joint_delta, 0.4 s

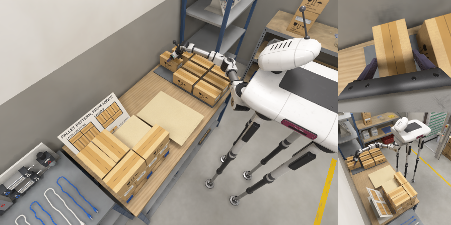R joints 56 85 -83 69 -107 62 17, 953 -252 979, 57 -4 -82, -6 -100 1, 95. Torso joints 684. Base. Camera 170 827 2081, 34 -45 -83, -80 -60 0

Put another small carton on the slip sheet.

R468536503557487539594495 B500500500
